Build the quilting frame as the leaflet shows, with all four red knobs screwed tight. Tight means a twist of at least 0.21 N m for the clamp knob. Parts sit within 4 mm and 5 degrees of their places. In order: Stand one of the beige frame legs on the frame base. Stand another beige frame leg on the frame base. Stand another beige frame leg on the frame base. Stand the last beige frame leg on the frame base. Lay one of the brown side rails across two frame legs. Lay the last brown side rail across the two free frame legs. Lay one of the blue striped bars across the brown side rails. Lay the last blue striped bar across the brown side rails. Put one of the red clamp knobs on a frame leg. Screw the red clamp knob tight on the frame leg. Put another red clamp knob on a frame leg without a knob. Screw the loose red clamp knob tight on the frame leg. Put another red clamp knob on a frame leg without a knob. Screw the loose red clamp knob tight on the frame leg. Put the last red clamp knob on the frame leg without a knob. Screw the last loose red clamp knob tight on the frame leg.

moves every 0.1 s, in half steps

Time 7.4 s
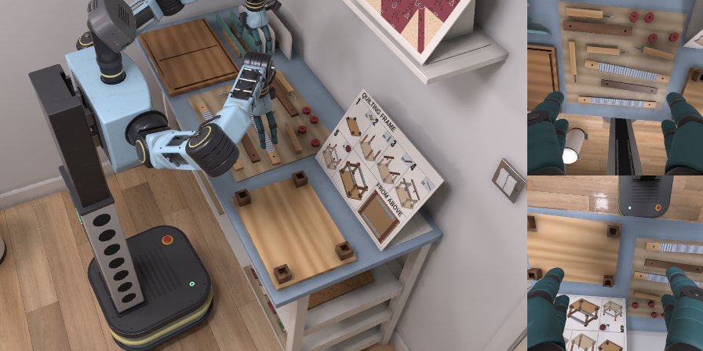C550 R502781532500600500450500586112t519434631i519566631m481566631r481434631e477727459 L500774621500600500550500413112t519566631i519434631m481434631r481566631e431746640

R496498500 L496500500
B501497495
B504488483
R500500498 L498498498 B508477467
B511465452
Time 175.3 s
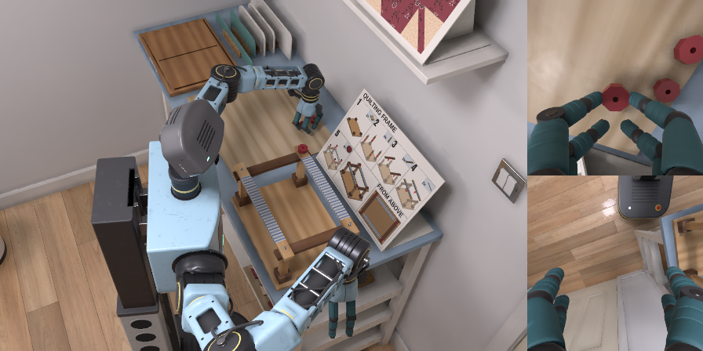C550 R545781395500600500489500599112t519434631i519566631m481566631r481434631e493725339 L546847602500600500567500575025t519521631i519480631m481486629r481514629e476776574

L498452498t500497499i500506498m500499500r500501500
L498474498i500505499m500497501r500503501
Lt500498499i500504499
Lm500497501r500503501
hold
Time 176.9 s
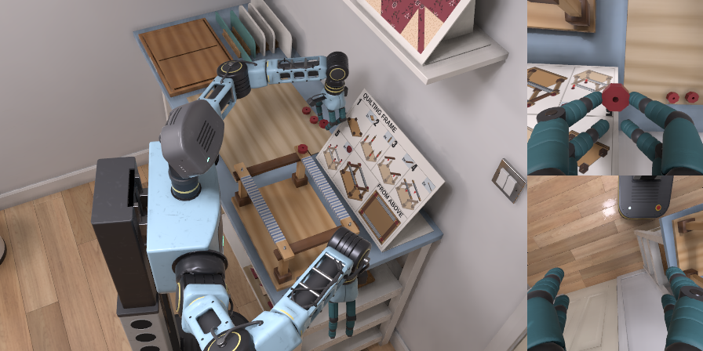C550 R545781395500600500489500599112t519434631i519566631m481566631r481434631e493726339 L561814572500600501447499585026t519521631i519479631m481485630r481515630e486771571

L535452343498376500500
L526462338498378500500
L516470335498380500500i500504499m500499500r500501500
L508476332498382498500i500503499e558494462
L498482331498382498500m500498500r500502500e561484458
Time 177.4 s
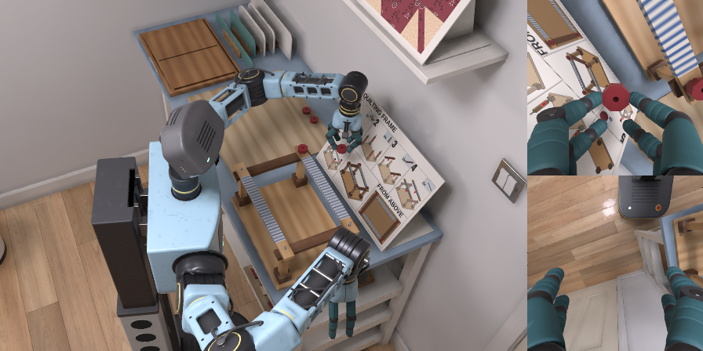C550 R545781395500600500489500599112t519434631i519566631m481566631r481434631e493725339 L567806539500600501401500512026t519522631i519479631m481483631r481517631e499773564

L490488330498384500500e557474458
L482494331498384500500m500499500r500501500e560482450
L476498330498382500500t500497499i500506499m500502500r500498500e560480444
L470502334498380500500t500495499i500508498m500505499r500495499e559484440
L465506339498380500500t500495498i500509497
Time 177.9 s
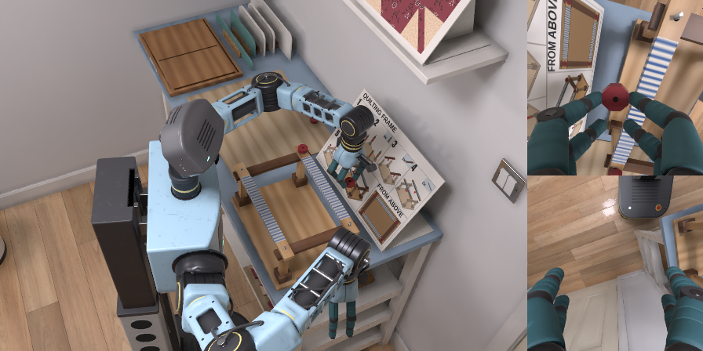C550 R545781395500600500489500599112t519434631i519566631m481566631r481434631e493725338 L564805504500600501426501433026t519521631i519479631m481483630r481517630e511768554

L464508353498382498500i500507498m500503499r500497499
L462510367498386498500t500496499i500506498m500499500r500501500
L466512390498398498500t500497500i500505499
L471512414498416500500
L480508443498440500500t500497499
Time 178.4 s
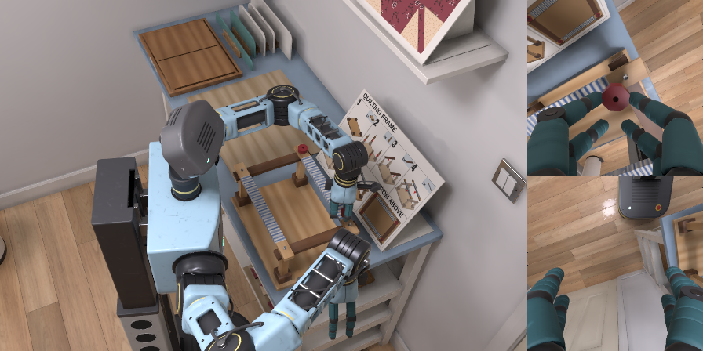C550 R545781394500600500489500599112t519434631i519566631m481566631r481434631e493725338 L558807477500600501495501400026t519522632i519479631m481484630r481516630e520769541

L487504470498466500500i500504499m500498500r500502500
Lt500498499
Lm500498501
Lt500495499i500508498m500503500r500497500
Lt500492498i500513496m500508498r500492498
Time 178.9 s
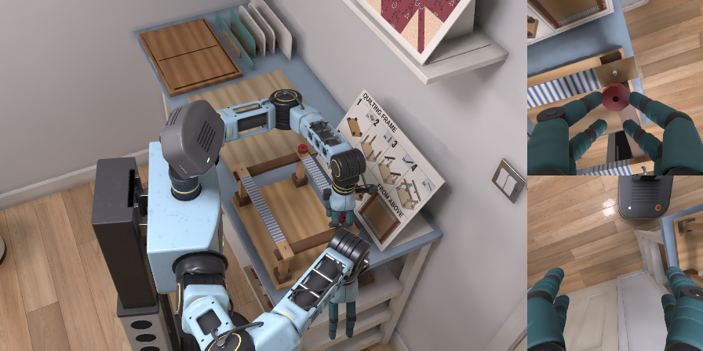C550 R545781395500600500489500599112t519434631i519566631m481566631r481434631e493725338 L557808473500600501510501401026t519522631i519479631m481483630r481517630e521769539

Lt500491497i500514495m500509496r500491497
Lt500493498i500511496m500505498r500495498
L498500504t500495498i500509497m500499500r500501500
Lt500496499i500507498m500495502r500505502
L498500504t500497499i500506498m500494502r500506502
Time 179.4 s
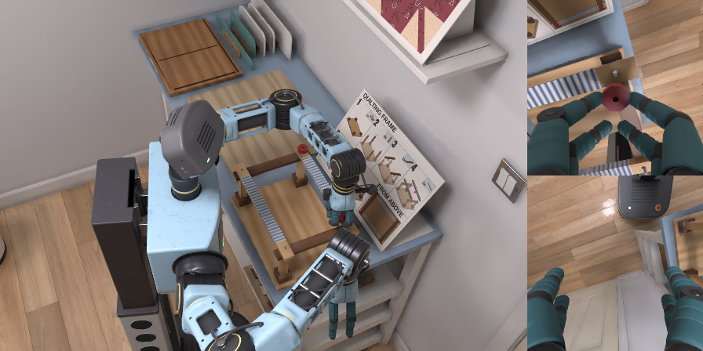C550 R545781395500600500489500599112t519434631i519566631m481566631r481434631e493725338 L557808473500600500510501401025t519521631i519480631m481489628r481511628e521770539

Lt500497500i500505499
Lm500498501
Lt500495499i500508498m500501500r500499500
hold
L500500502t500496499i500506498m500499500r500500501
L508502503t500497499i500505498r500502500
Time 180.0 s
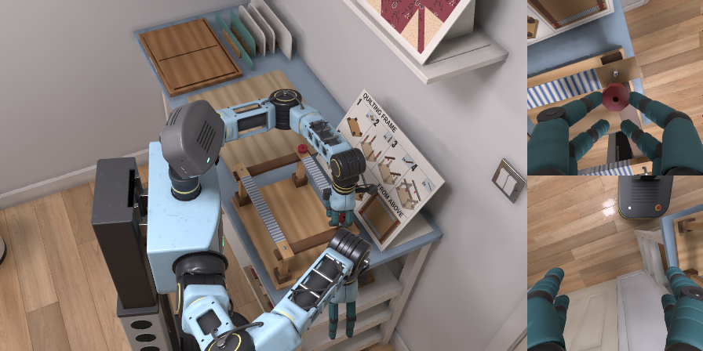C550 R545781395500600500489500599112t519434631i519566631m481566631r481434631e493725338 L557808473500600500510501401025t519521631i519480631m481485630r481514630e521770539

L518506504i500504499m500497501r500503501
L524510505t500498499
L524512505i500505499m500499500r500501500
L518514504t500496499i500507498m500502499r500498499
L510516503t500494498i500510497m500504498r500496498
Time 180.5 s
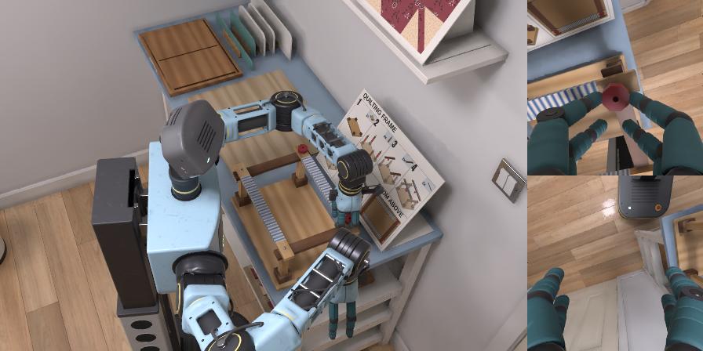C550 R545781395500600500489500599112t519434631i519566631m481566631r481434631e493725338 L561810474499600501510501401026t519522631i519479631m481483630r481517630e522770538

L502516502t500492498i500512496m500507498r500493498
L498514502i500513496
Lm500505499r500495499
L498504500i500511497m500501500r500499500
Lt500495499i500509498m500498501r500502501
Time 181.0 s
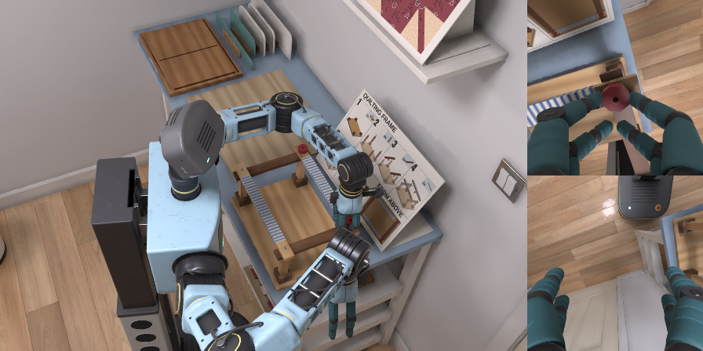C550 R545781395500600500489500599112t519434631i519566631m481566631r481434631e493725338 L562812474500600501510501401025t519521631i519480631m481490628r481510628e522771538

Lt500496499i500507498m500495501r500505501
Lt500497500i500506499m500495502r500506502
L498502502498500500500t500498500i500505499m500495501r500505501
Li500504499m500496501r500504501e500494502
hold
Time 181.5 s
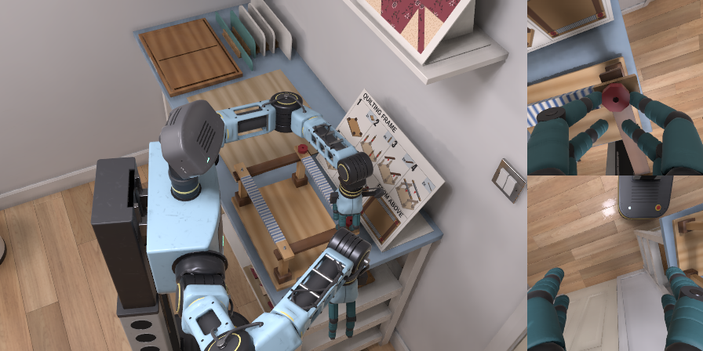C550 R545781395500600500489500599112t519434631i519566631m481566631r481434631e493725338 L562813474500600500510500401026t519522631i519480631m481484630r481516630e522771538

hold
L498500502t500496499i500506498m500501500r500499500
Lt500495499i500508498m500503499r500497499
L499500506500526500500i500509498m500504499r500496499
L500500514500572500500i500508498
L502500522500616500500i500507498m500501500r500499500
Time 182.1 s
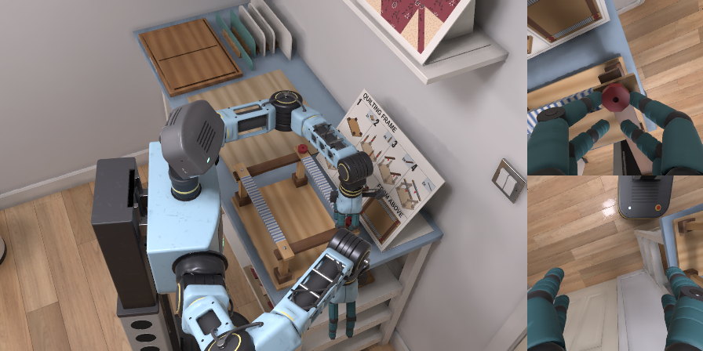C550 R545781394500600500489500599112t519434631i519566631m481566631r481434631e493725338 L562813474500600500496500400025t519521631i519480631m481486629r481514629e521771538

L505500525500640500500t500496499i500506498m500498500r500502500
L512500523500648500500t500497499i500505499m500497501r500503501e495490511
L516500520500650500500i500504499m500497501r500503501
L521500514500650500500t500498499m500497501r500503501
L521500510500650500500t500496499i500505499m500499500r500501500
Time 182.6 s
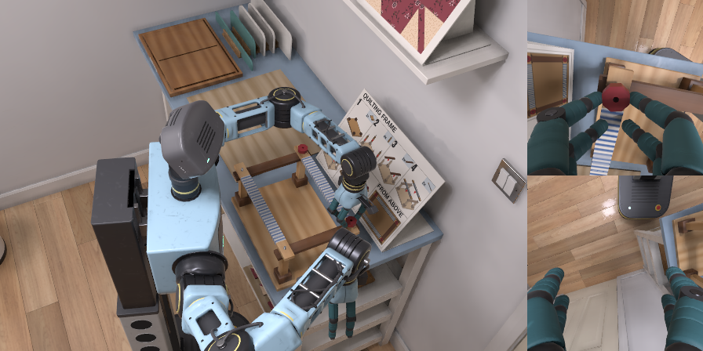C550 R545781395500600500489500599112t519434631i519566631m481566631r481434631e493726338 L565813479500600500411500453026t519522631i519480631m481484630r481516630e521769540

L524500505500650500500t500495499i500507498m500502499r500498499
L522500498500650498500t500492498i500511497m500506498r500493498e508494485
L521500492500650498500i500512496m500508497r500492497e510490481
L519500488500650498500m500506498r500494498e510492479
L516500484500650500500t499494498i500509497m500501500r500499500e511494477
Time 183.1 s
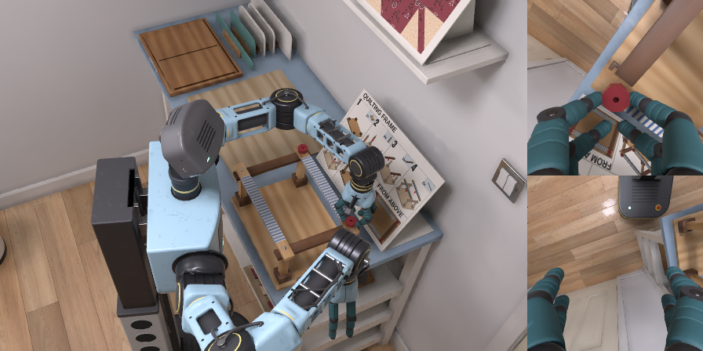C550 R545781395500600500489500599112t519434631i519566631m481566631r481434631e493725338 L570813478500600500418500557025t519521631i519480631m481489628r481510628e522768537

L512498481500650500500t499495499i500507498m500497501r500503501e513494473
L508500479500650500500t500496499i500505499m500495502r500505502e508494479
L503500476500650498500t500497500i500505499m500495502r500506502e508494481
L497500475500650498500i500504499m500495501
L490500477500650498500m500497501
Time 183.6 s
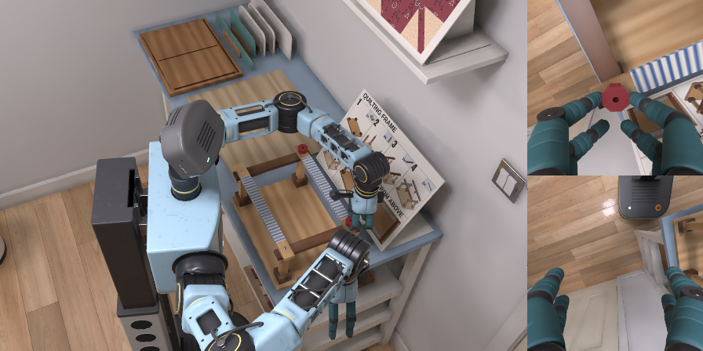C550 R545781395500600500489500599112t519434631i519566631m481566631r481434631e493726338 L572813473500600500513500599026t519522631i519480631m481485630r481515630e524767533

L486498480500650500500t500497499i500504499r500502500
L482500482500650500500t500498499i500503499m500498500r500502500
L477500485500650500500m500498500e500494500
L475500491500650500500t500497499i500505499m500500501r500500501
L472498497500650500500t500494499i500509498m500505499r500495499
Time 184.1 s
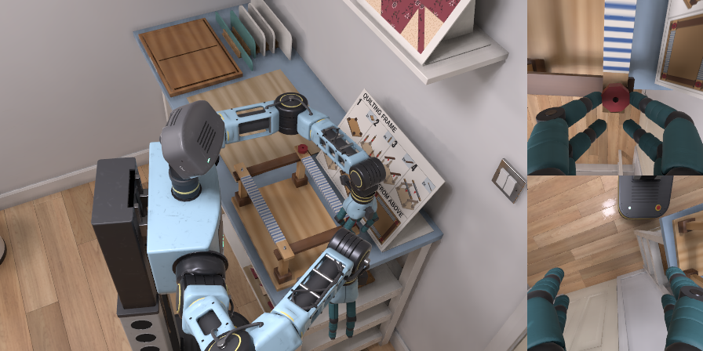C550 R545781394500600500489500599112t519434631i519566631m481566631r481434631e493726338 L568813470500600500594500534026t519522631i519479631m481482630r481518630e524767532

L472498501500650500500t500491498i500514496m500511497r500490497
L473498507500648500500t500490497i500515495m500510496r500490496
L474498513500648500500t500493497i500511496m500504498r500496498e492500519
L480498514500624500500t500496499i500506498m500498500r500501500e492494519
L487498511500578500500t500501500i500501500m500495502r500505502e497496508
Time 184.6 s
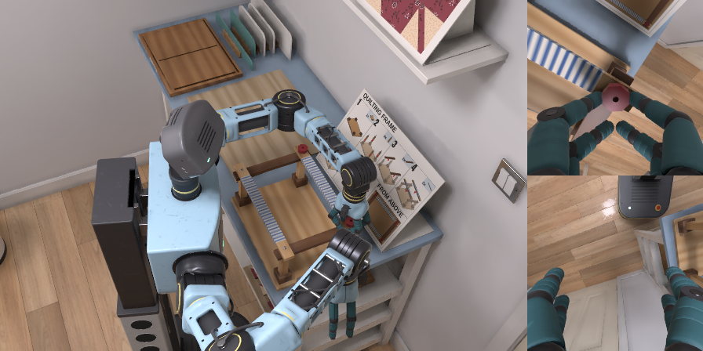C550 R545781395500600500489500599112t519434631i519566631m481566631r481434631e493725338 L563813471500600500576500434025t519521631i519480631m481491628r481509627e523767535

Lt500502500i500498500m500494502r500507502
L496500502500510500500t500504500i500496500m500493502r500508502
L498500502t500509500i500491500m500486502r500514502
Lm500487501r500513501
Lt500504500i500495500m500489501r500510501
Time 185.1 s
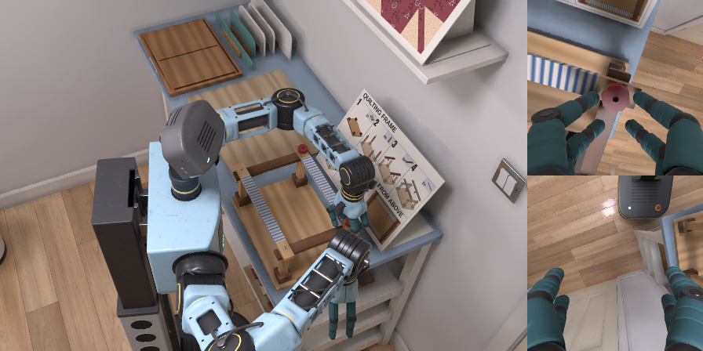C550 R545781394500600500489500599112t519434631i519566631m481566631r481434631e493725338 L563813471500600500564500423041t519529631i519473631m481478630r481523630e523767536

Lr500506501
L502498498500474500500t500498500
L509498493500428500500
L517498492500384500500m500499500
L521500492500360500500r500501500e508496481
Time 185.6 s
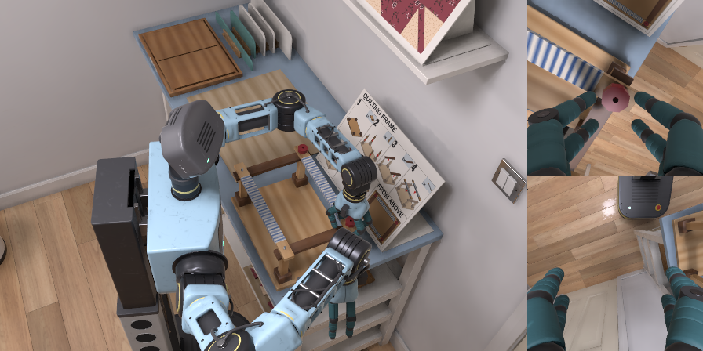C550 R545781395500600500489500599112t519434631i519566631m481566631r481434631e493725338 L564813470500600500585500448042t519529631i519471631m481472631r481528631e523767534

L521500496500352500500
L520498500500350500500
L519498506500350500500
L519498512500350498500
L516500516500350498500e500502500
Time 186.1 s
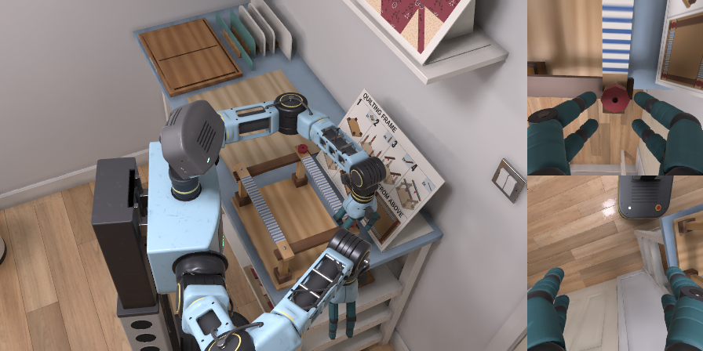C550 R545781394500600500489500599112t519434631i519566631m481566631r481434631e493725338 L569813470500600500586500551042t519529631i519471631m481471631r481529631e524767532

L514500520500350498500e497500506
L508500523500350500500e497500508
L503500525500352500500e495500513
L499498524500352500500
L493498523500352500500
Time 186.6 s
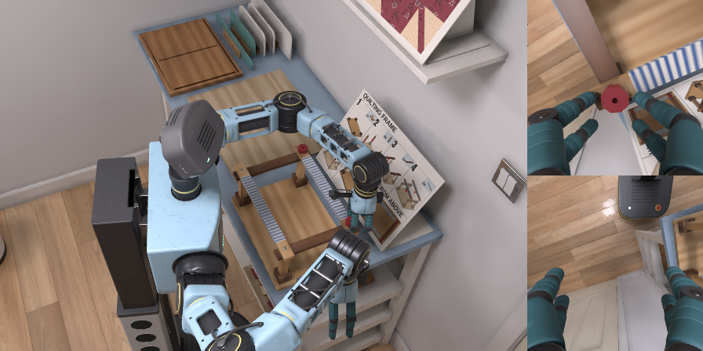C550 R545781395500600500489500599112t519434631i519566631m481566631r481434631e493726338 L571813475500600500494500600042t519529631i519471631m481471631r481529631e524767534

L489498523500350500500
L483500522500350500500
L480500518500350500500e490504521
L478500514500350500500e490504519
L475498507500350500500e492502515
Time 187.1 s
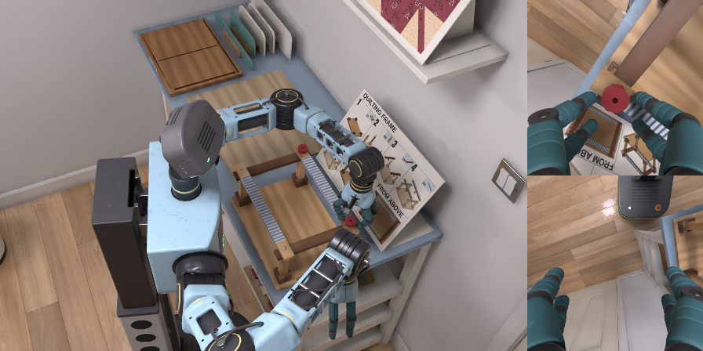C550 R545781395500600500489500599112t519434631i519566631m481566631r481434631e493725338 L569813478500600500409500541042t519529631i519471631m481471631r481529631e522768538

L474498503500350500500e493506513
L474500499500350500500e495506510
L477498493500350500500e498506504
L479500490500350500500e500508498
L482498484500350500500e503504494
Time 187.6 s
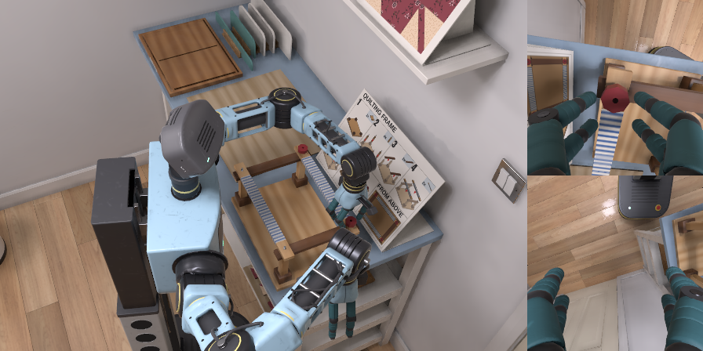C550 R545781395500600500489500599112t519434631i519566631m481566631r481434631e493725338 L564813478500600500422500437042t519529631i519471631m481471631r481529631e521770540

L484500480500350500500
L488500479500350500500
L492498481500376500500
L497498490500424500500
hold
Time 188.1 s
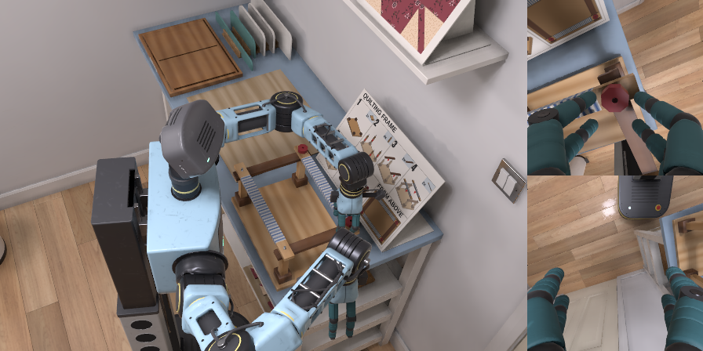C550 R545781394500600500489500599112t519434631i519566631m481566631r481434631e493725338 L562813474500600500506500400042t519529631i519471631m481471631r481529631e522771538

L498500500500492500500
hold
hold
L496500504500508498500t499495500i500506500m500505500r500495500
L496500504500514498500m500510500
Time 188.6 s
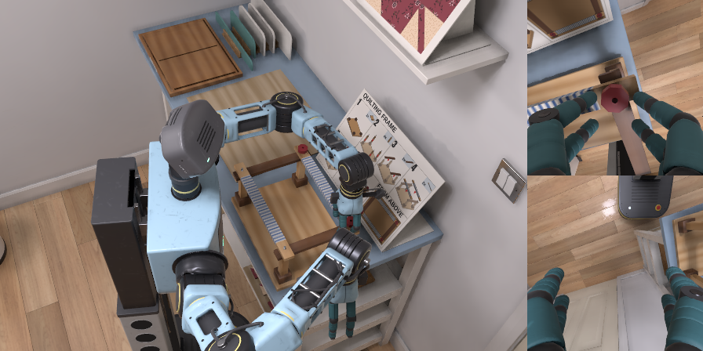C550 R545781395500600500489500599112t519434631i519566631m481566631r481434631e493725338 L562813474500600500508500400037t519527631i519473631m481473631r481527631e522771537

Lt500495500m500505500r500495500
L498500504500516500500t500495500i500506500m500504500r500494500
L499500510500550500500t500495500m500503500r500495500
L502500516500594500500t500496499i500508498m500507499r500493498e495492511
L506500521500630500500t500488495i500520492m500520493r500481493
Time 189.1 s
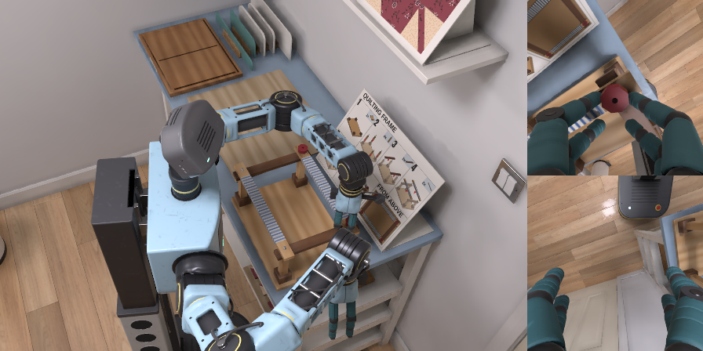C550 R545781395500600500489500599112t519434631i519566631m481566631r481434631e493725338 L562813475500600500472500404026t519521631i519479631m481482630r481519630e521771539

L510498523500644500500t500481491i500531485m500528486r500472486
L514498520500648500500t500483493i500528487m500521489r500479490
L516498516500648500500t500484494i500526489m500510495r500490495
L519498510500648500500t500486496i500523491m500506498r500494498e502494496
L519498506500648500500t500488496i500521492m500504499r500496499e505490492
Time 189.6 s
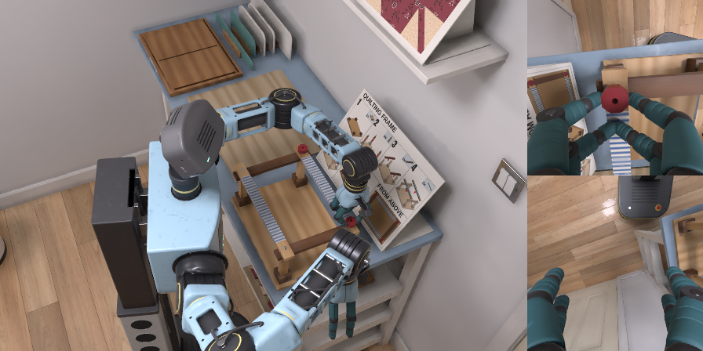C550 R545781395500600500489500599112t519434631i519566631m481566631r481434631e493725338 L565813479500600500405500468024t519520630i519480631m481495626r481506626e521770540

L520498500500648500500t500489497i500519493m500503499r500497499e505488490
L521498496500648500500t500490497i500517494m500502500r500499500
L519498492500648500500t500491498i500515495m500500501r500500501
L515498488500648500500t500492498i500514496m500499501r500501501
L512498483500648498500i500512497m500498501r500502501
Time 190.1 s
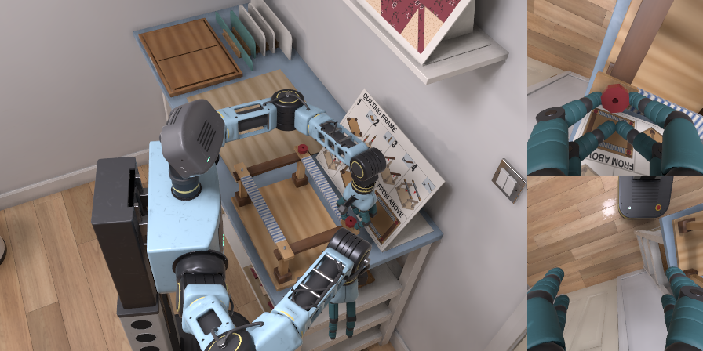C550 R545781395500600500489500599112t519434631i519566631m481566631r481434631e493725338 L570813477500600500435500576025t519521631i519480631m481493627r481508628e522768537

L508498481500648498500t500494498i500510497m500496501r500504501e510490479
L504498478500648498500t500495499i500508498m500495502r500506502
L498498478500648500500t500496499i500507498m500494502r500506502
L492498479500648500500
L488498479500648500500t500495499i500509498m500499500r500501500
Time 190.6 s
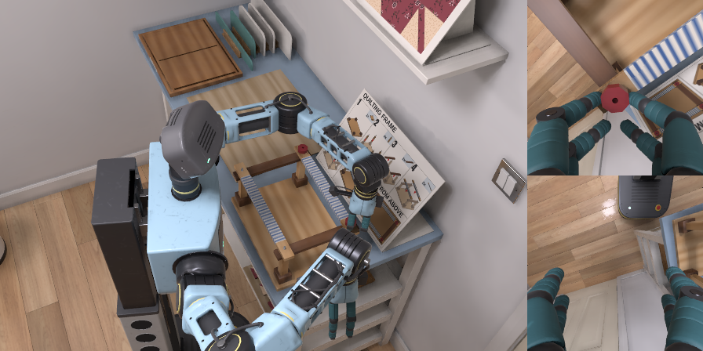C550 R545781394500600500489500599112t519434631i519566631m481566631r481434631e493726338 L571813473500600500536500593026t519521631i519479631m481487629r481514630e524767533

L484498482500648500500t500494499i500510497m500502499r500498499e503494492
L481498486500648500500t500493498i500512496m500504498r500496498
L477498489500648500500m500503499r500497499
L477498493500648500500i500511497m500501500r500499500
L474498499500648500500t500494498i500510497m500499500r500501500
